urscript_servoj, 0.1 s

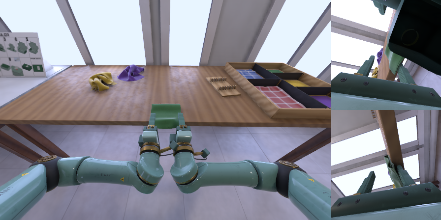R joints 67 25 -87 121 -3 -113 35, 579 -60 23, 100 0 -4, -4 5 -100, 62. L joints 70 24 -90 119 0 -116 38, 579 49 22, 100 -1 -4, -4 -5 -100, 62. Torso joints 128. Base. Head 0 42. Camera 255 0 383, 74 0 -67, 0 -100 0
servoj([1.1719, 0.4435, -1.5180, 2.1064, -0.0470, -1.9687, 0.6033]) # right
rq_move(111) # right
servoj([1.2265, 0.4123, -1.5773, 2.0843, 0.0027, -2.0191, 0.6661]) # left
rq_move(111) # left
set_torso([0.128])
set_base([0.000, 0.000, 0.0000])
set_head([0.0004, 0.7325])

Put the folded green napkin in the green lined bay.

servoj([1.1747, 0.4423, -1.5095, 2.1128, -0.0402, -1.9717, 0.5939]) # right
servoj([1.2303, 0.4108, -1.5691, 2.0885, 0.0095, -2.0193, 0.6572]) # left
set_head([0.0022, 0.7326])
